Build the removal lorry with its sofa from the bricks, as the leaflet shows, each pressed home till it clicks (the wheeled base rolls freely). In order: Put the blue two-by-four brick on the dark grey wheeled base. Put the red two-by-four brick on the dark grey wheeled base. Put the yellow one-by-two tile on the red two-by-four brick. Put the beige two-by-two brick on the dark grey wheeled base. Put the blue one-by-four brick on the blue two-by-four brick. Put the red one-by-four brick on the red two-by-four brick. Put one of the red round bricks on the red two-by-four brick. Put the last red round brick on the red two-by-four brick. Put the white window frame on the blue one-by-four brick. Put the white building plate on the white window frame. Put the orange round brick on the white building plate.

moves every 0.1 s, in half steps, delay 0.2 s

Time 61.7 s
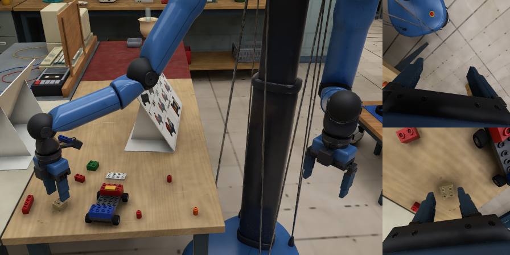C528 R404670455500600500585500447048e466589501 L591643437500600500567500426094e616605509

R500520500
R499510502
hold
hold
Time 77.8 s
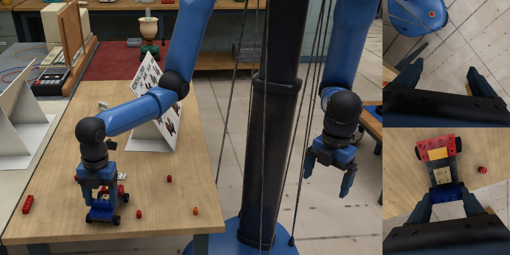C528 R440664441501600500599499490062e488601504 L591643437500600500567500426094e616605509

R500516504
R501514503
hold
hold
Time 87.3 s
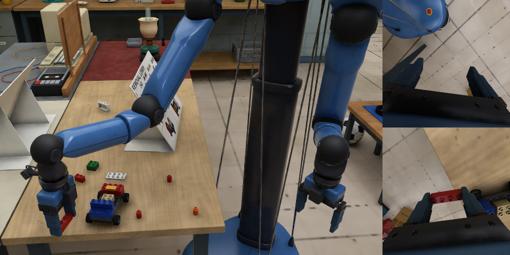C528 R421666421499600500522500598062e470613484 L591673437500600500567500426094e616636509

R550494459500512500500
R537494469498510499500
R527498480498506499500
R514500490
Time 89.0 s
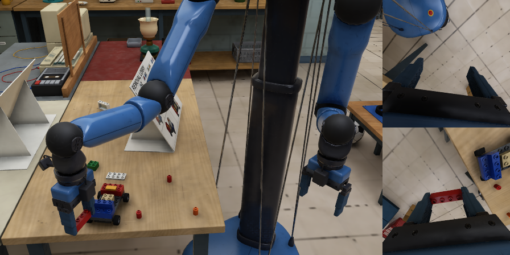C528 R436650409500600499534501594062e477598477 L591658437500600500567500426094e616623509

hold
hold
hold
hold
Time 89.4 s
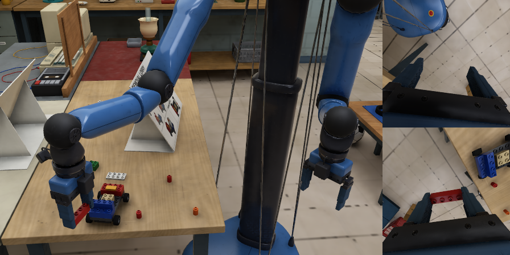C528 R436645409500600499534501594062e477591477 L591653437500600500567500426094e616615509

L500498500
B500500499
B500500492
B499501481
B499501469
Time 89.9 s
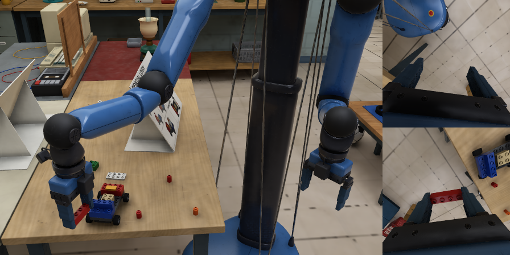C528 R436645409500600499534501594062e477591478 L591653437500600500567500425094e616616509

B498501459
B498502449
B497503441
B497502434
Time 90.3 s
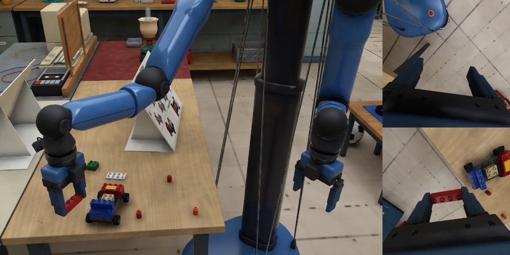C528 R426645421500600500542501591062e474591486 L583653435500600500560500420094e614616505

B497502429
B497503425
B496503424
B496503425
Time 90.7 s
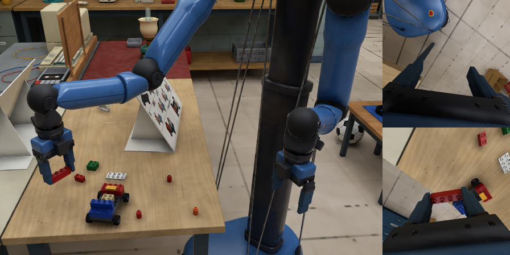C528 R409645452500600500559501581062e469591506 L566653435500600500543500410094e610616497

B497503427
B497503432
B497502439
B497502446
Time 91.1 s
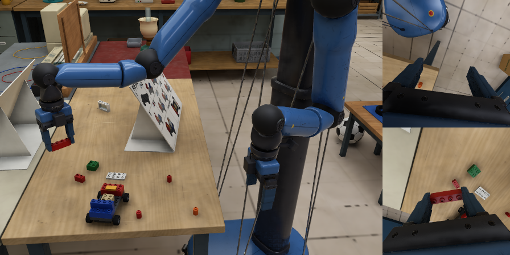C528 R398645492500600500576501565062e468591531 L546653438500600500520500402094e604616489

B498502455
B499501466
B499500477
B499500489
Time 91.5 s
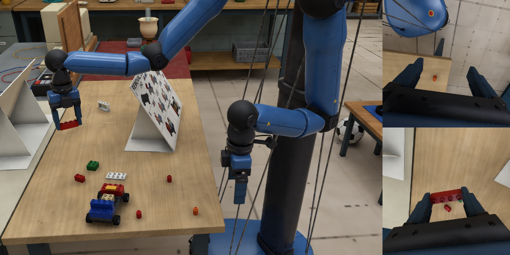C528 R396645519499600500585501552062e471591548 L534653443500600500505500400094e598616484

hold
hold
R514502480500504500500 L478500496500512504460
R530506460500510500500 L449498494501526509460
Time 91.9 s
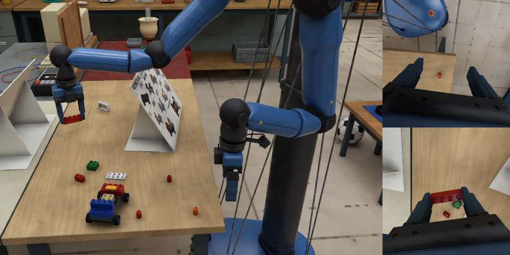C528 R396645530499600500588501547062e473591553 L529653446500600500499500400094e597616483

R541510441500516500500 L424498493502538511460
R549512426500518500500 L405498490503548514500
R556514418500520500500 L397496491505552515460
R558514415498522499500 L396496493507554515473
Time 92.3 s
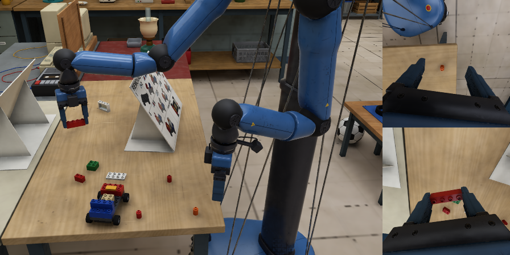C528 R402646521499600500591501541062e477594549 L519653445495600501481501402080e590617479

R559514417499522497500 L398498494509554516500
R559514417498520499500 L398498492509554516500
R559514417498520499500 L398496492510554514500
R558514419500520500500 L398496492513554511500
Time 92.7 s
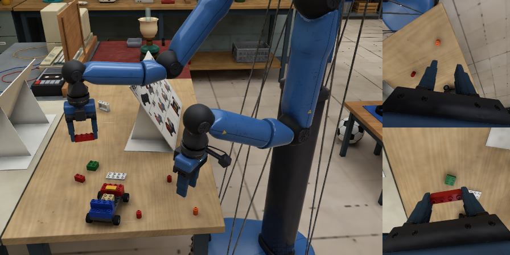C528 R414650503500600500597501525062e484597542 L496652443486598511443501418039e573619470

R558514419500520500500 L400498493514554509500
R561516418498522499500 L403498491514554509500
R560514420498520499500 L404496494515554510500
R556512425498518499500 L403496496516552508500
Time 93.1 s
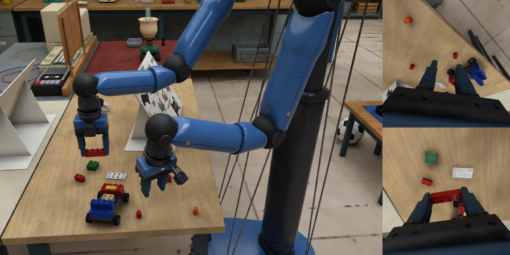C528 R427653485499600500600501510062e490598535 L474652441486596526414501448039e552615460

R544512440498516499500 L416496496514546503500
R533512457501512498500 L431498496512538502500
R525512469500508500500 L439502497509534504500
R516514480498504499500 L454510502506526502500
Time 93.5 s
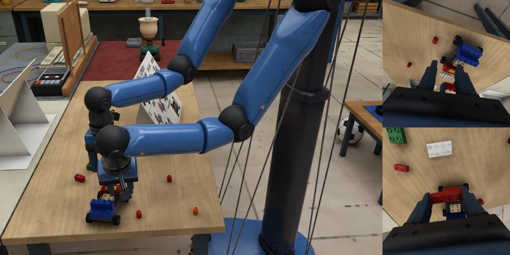C528 R439656468499600499600501495062e494596528 L453652440495591541401501485039e529602450

R507518492498502499500 L467516507504518500500
R505516498 L475522510504514500500
R503510499 L487524512502508501500
L498526512
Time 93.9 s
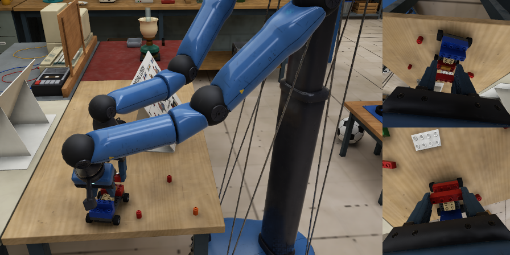C528 R443660464500600499600500491062e495595525 L442654441504588547400501507039e512586444

R499500502 L502524507
R499500502 L500516500
L501510498
L502508501500500500500
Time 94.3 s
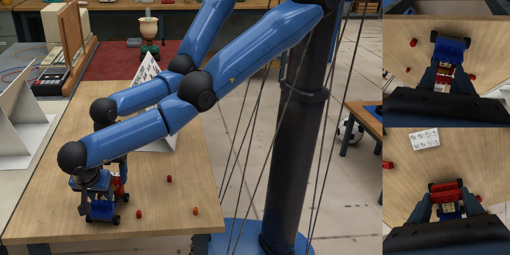C528 R443661464500600499600500491062e495595525 L441659443505588548401500510039e506578443

hold
hold
hold
hold
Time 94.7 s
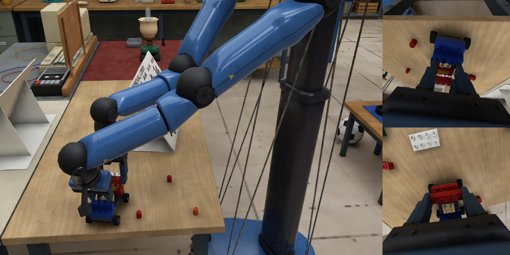C528 R443662464500600499600500491062e495595525 L441659443505588548401500510039e505576442

R498502499
R495506502500502500500
R493510506
R497510503
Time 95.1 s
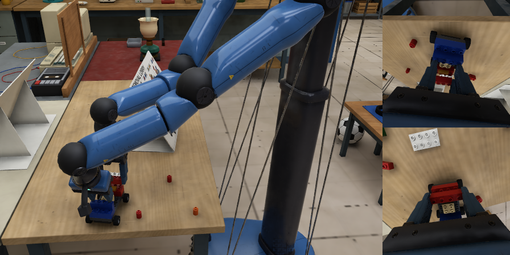C528 R443662464500600499600500491062e495595525 L441659443505588548401500510039e505576442

R501510498
R501506498
R501504498
R498504499
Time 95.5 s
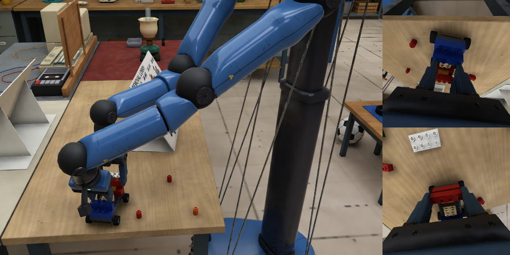C528 R443664464500600499599500490062e495595525 L441659443505588548401500510039e505576442

R496504499
R496504500
R496504500
R496502500
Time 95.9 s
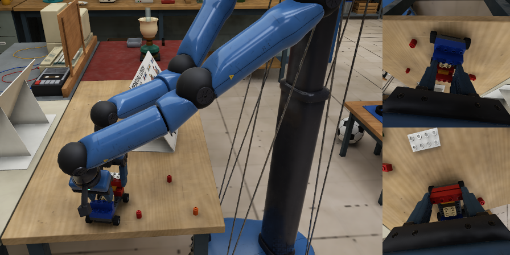C528 R443664464499600499599501490062e495594525 L441659443505588548401500510039e505576442

hold
R496506500
R497510501
R499514502
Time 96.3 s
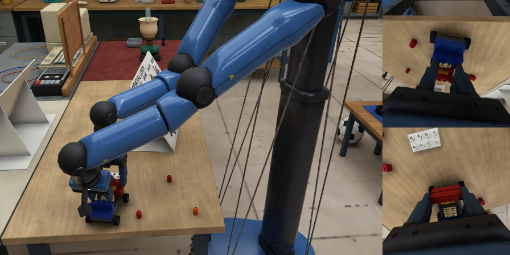C528 R443664464500600499600500490062e494594525 L441659443505588548401500510039e505576442

R499520502
hold
hold
hold
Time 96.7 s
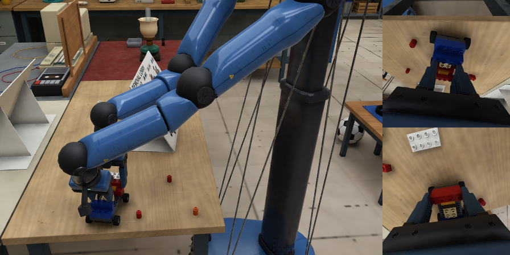C528 R443665464500600499599500490062e494594525 L441659443505588548401500510039e505576442

R499512502
R499508502501500498514
R499508502501500498509
hold
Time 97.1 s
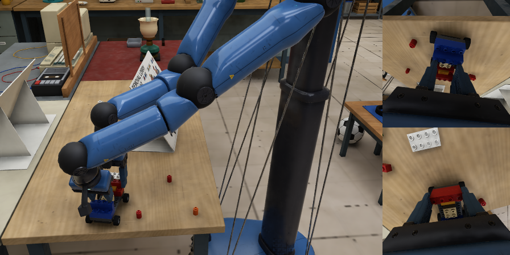C528 R443665464499600499599501490062e494594525 L441659443505588548401500510039e505576442

hold
hold
hold
R498496499
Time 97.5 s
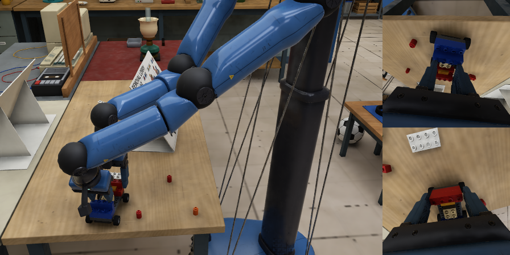C528 R443666465500600499599500490076e494594525 L441659443505588548401500510039e505576442

R500480500 L502502501
R504464501 L503494499
R527458512 L505478491498496499500
R552464526500498500500 L513466483498492499500
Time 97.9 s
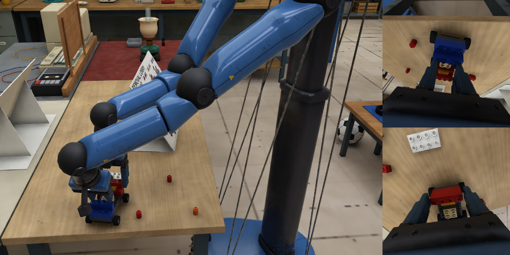C528 R443664465500600499599500490071e495595525 L441659443505588548401500510039e506577443

R557480530 L529472490496486500500
R550494527500498500500 L541486498494478500500
R543502522500498500500 L547496500494476500500
R544506521 L547496500494474500500
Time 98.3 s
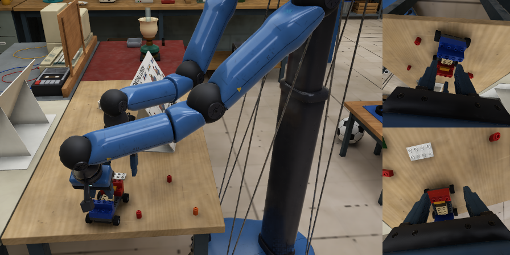C528 R450657468500600499600500491071e502603531 L442654440503588547400500506039e514589445

R554512527 L561500502490464498500
R567520533500498500467 L580502502487454495500
R574526536498500499500 L596500506485448494500
R572530536 L603498509486446493500
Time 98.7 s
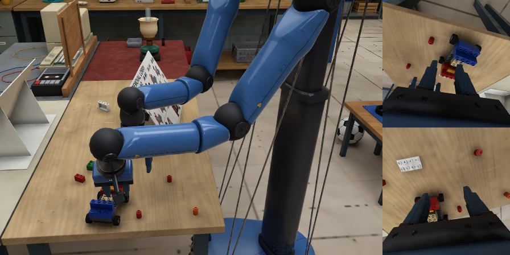C528 R462658474499600498600500492071e510609539 L454653440492592540402500482039e532604451

R563530532503502499500 L606500508486446491500
R550526525503504499500 L605502505487446489500
R538520518 L601502504489446489500
R529516513 L599502505490446488500
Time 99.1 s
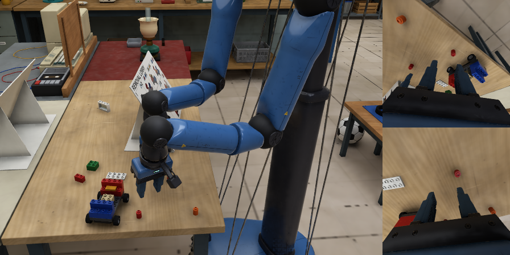C528 R476664481499600498600500491045e520615549 L473653441484595526414500449039e555616461

R517508506 L602504506490446486500
L604504507491446484500
L602502506493446485500
L600500507495448485500
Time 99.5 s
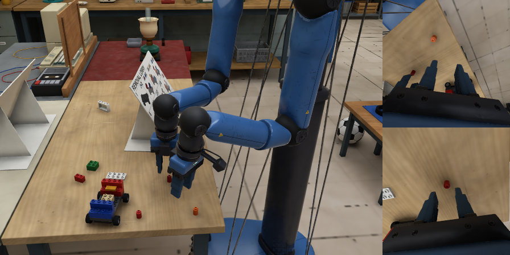C528 R483668485500600499599500490038e525616554 L499653443485598509446500416039e576619471

R500500500 L589500508497454486500
L574500506499462487500
L558502505500472489500
L544502503499480491500
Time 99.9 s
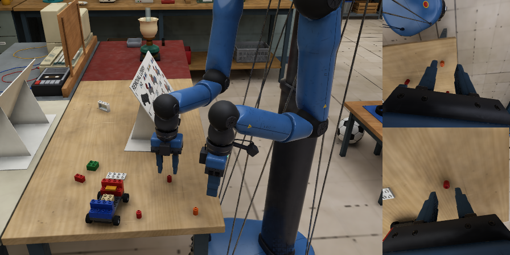C528 R484668485500600499599500490038e525616554 L520653444494600501482500402039e591617480

L523500502500488496500
L508500501
hold
hold
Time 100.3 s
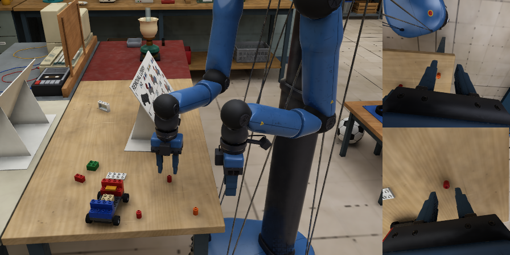C528 R484668485500600499599500490038e525616554 L530653445500600500499500400039e597616484

R504514501
R505528504
R503532503
R502530501
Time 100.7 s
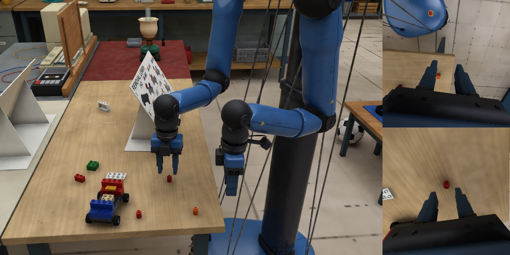C528 R484669485500600499599500490038e525616554 L530653445500600500499500400039e597615484

R503526499
R501518498
R499508497
R500502500
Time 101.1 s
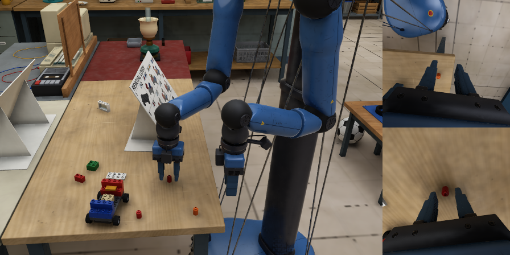C528 R485676485500600499599500490038e525617555 L530653445500600500499500400039e597616484

hold
R500500500500500500462
R500500500
hold
hold
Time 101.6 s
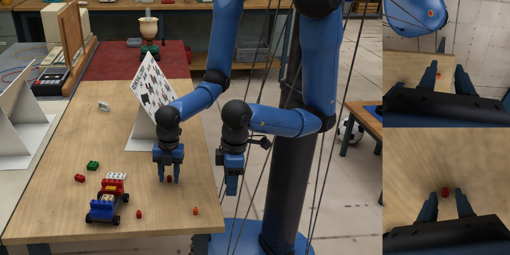C528 R484677485500600499599500490038e525617555 L530653445500600500499500400039e597616484

hold
hold
hold
hold
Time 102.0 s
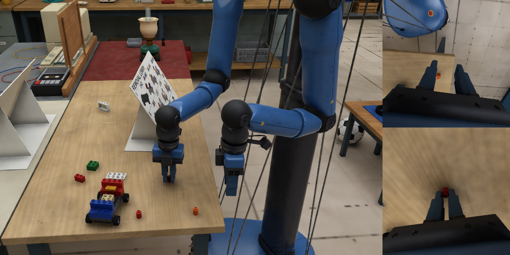C528 R484677485500600499599500490014e525617555 L530653445500600500499500400039e597616484

R503478499
R500454496
R480442484
R460436470502502501500
R444442460
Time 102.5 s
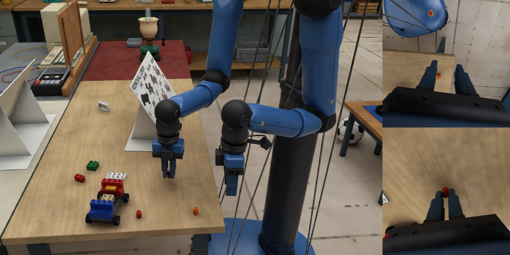C528 R484671484500600498599500490014e525616554 L530653445500600500499500400039e597616484

R435452452 L498500499
R430456448500502500500
R428460447
R427472449
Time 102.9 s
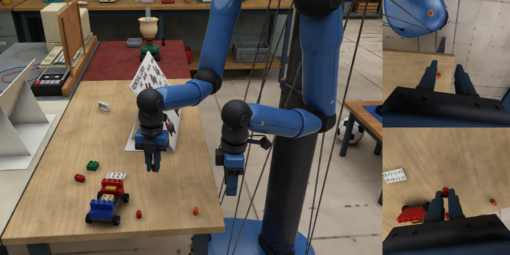C528 R471659475500600499599500489014e516612543 L530653445500600500499500400039e597616484

R428486452
R438494455
R448500461499498502500
R463510473
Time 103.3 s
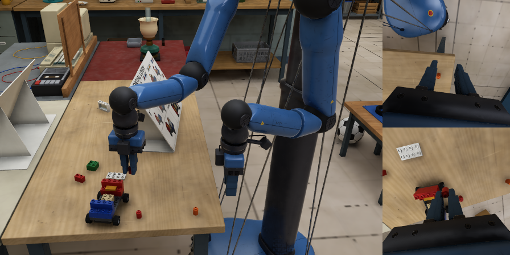C528 R455654464500600500599500488014e504602529 L530653445500600500499500400039e597616484

R480514484498498499500
R492510493
R498504499
R501504503
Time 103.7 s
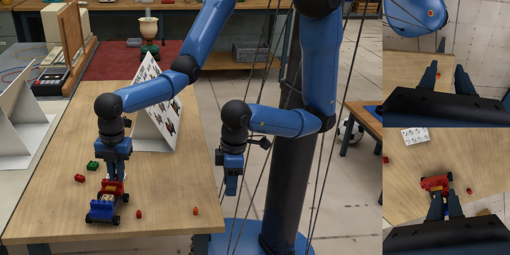C528 R448656458500600499599500490014e497594522 L530653445500600500499500400039e597616484

hold
hold
hold
R502506494
R501512492
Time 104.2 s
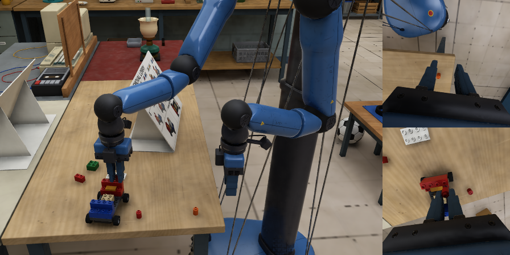C528 R448656458500600499599500490014e497594522 L530653445500600500499500400039e597616484

R500516494
R501518498
R502518501
R501516503
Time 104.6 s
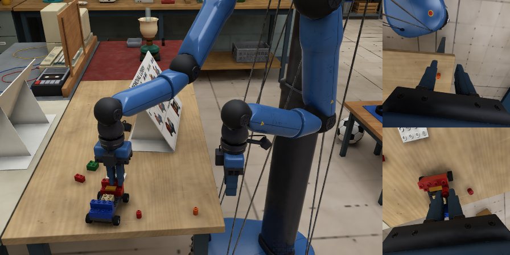C528 R448659457500600499599500490014e496593521 L530653445500600500499500400039e597616484

R500512504
R499508504
R499506502
R500504500
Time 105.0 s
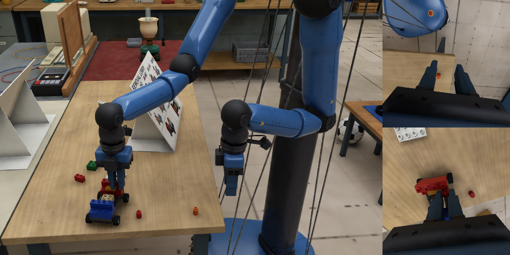C528 R448662458500600499599500490014e496593521 L530653445500600500499500400039e597616484

R500504500
hold
R497504501
hold
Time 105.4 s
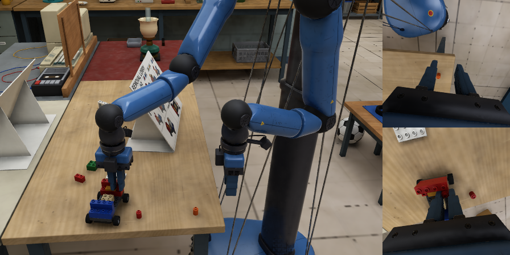C528 R448663458500600499599500490014e496593521 L530653445500600500499500400039e597616484

hold
R497502501
R499504502
R501506503
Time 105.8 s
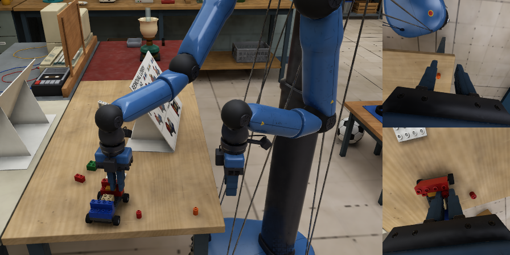C528 R448664458500600499599500490014e496593521 L530653445500600500499500400039e597616484

R502508501
R500510500
hold
hold
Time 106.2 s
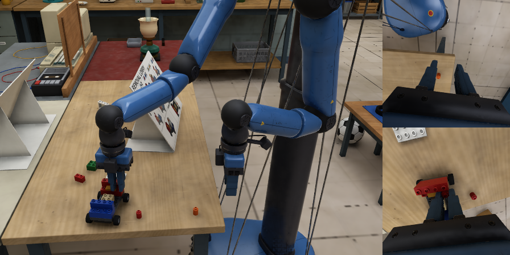C528 R448664458500600499599500490014e496593521 L530653445500600500499500400039e597616484

hold
hold
hold
hold
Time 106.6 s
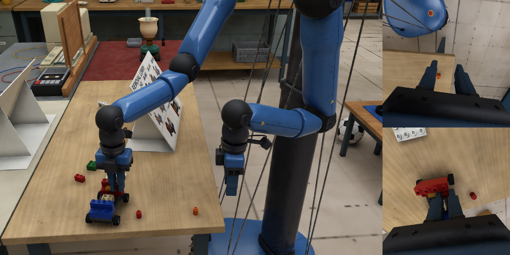C528 R448664458500600499599500490014e496593521 L530653445500600500499500400039e597616484

R499506502
R500504500500500500515
R500504500500500500509
hold
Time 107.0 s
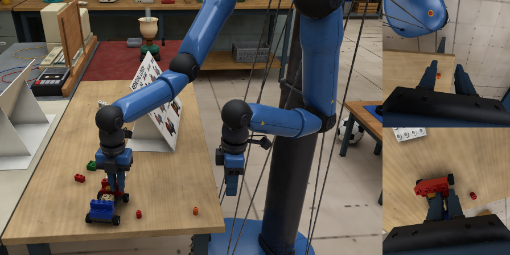C528 R448664458500600499599500490014e496593521 L530653445500600500499500400039e597616484

hold
hold
hold
R500496500
